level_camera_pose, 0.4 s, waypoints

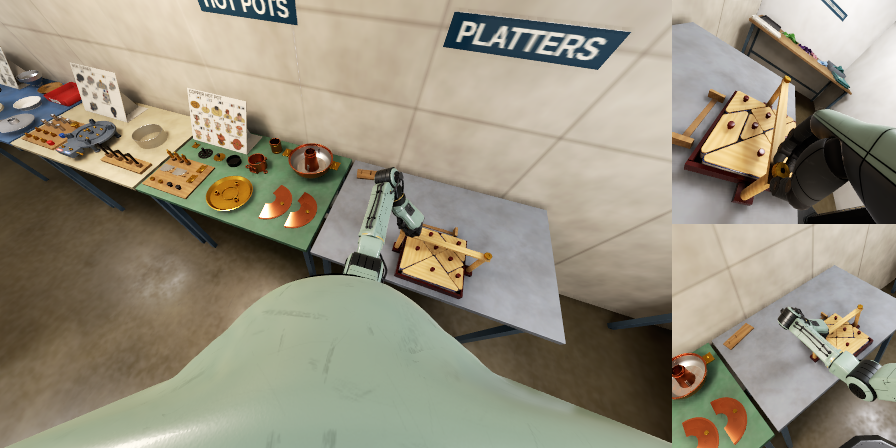R 286 790 478, 1 100 0, 80 -1 -60, 17, tips 20 38 148, 31 74 150, 8 74 150, -14 52 67. Base. Camera 1792, 0 84 54, 100 0 0
R572698369501600500580499440017t500500500i500500500m500500500r500500500 B500500500

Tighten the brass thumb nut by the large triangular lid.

R571698369500600500581500441024t500496500i500504500m500504500r500499500
